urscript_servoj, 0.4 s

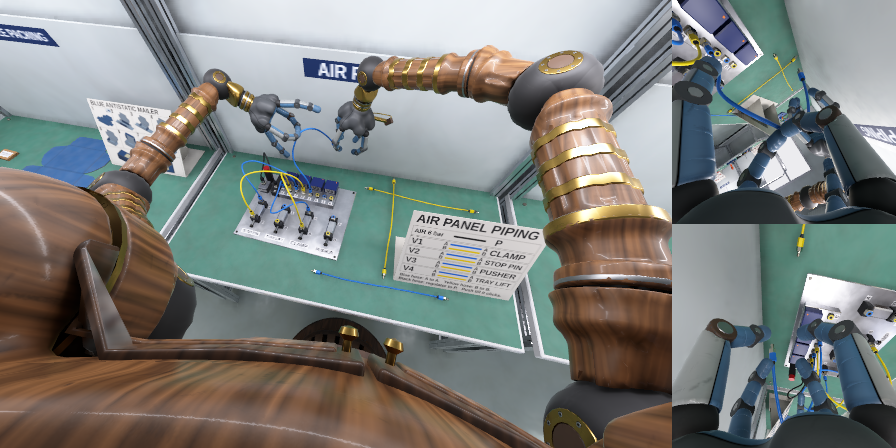R joints 2 98 -116 65 111 -56 -87, 809 158 263, 11 22 -97, -81 59 4, 58, tips 0 -39 178, 39 0 178, 0 39 179, -38 0 178. L joints 64 65 -76 81 114 -78 -156, 748 325 318, 14 -80 -58, 98 21 -6, 0, tips 0 8 163, 115 1 177, -1 -10 164, -116 0 177. Torso joints 444. Base. Camera 104 21 872, 49 13 -86, 25 -97 0
servoj([0.0331, 1.7147, -2.0315, 1.1317, 1.9403, -0.9749, -1.5168]) # right
rq_move(179) # right
set_thumb([0.000, -0.039, 0.178]) # right
set_index([0.039, 0.000, 0.178]) # right
set_middle([0.000, 0.039, 0.179]) # right
set_ring([-0.038, 0.000, 0.178]) # right
servoj([1.1257, 1.1329, -1.3217, 1.4172, 1.9829, -1.3684, -2.7241]) # left
rq_move(255) # left
set_thumb([0.000, 0.008, 0.163]) # left
set_index([0.115, 0.001, 0.177]) # left
set_middle([-0.001, -0.010, 0.164]) # left
set_ring([-0.116, 0.000, 0.177]) # left
set_torso([0.444])
set_base([0.000, 0.000, 0.0000])

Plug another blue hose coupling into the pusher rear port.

servoj([-0.0111, 1.7024, -2.0387, 1.0955, 1.9030, -0.9599, -1.4919]) # right
rq_move(185) # right
set_thumb([0.000, -0.036, 0.178]) # right
set_index([0.035, 0.000, 0.177]) # right
set_middle([0.000, 0.035, 0.178]) # right
set_ring([-0.035, 0.000, 0.177]) # right
servoj([1.1260, 1.1321, -1.3211, 1.4153, 1.9839, -1.3693, -2.7267]) # left
set_thumb([0.000, -0.010, 0.147]) # left
set_index([0.116, 0.000, 0.177]) # left
set_middle([0.000, 0.018, 0.138]) # left
set_base([0.000, 0.000, 0.0004])
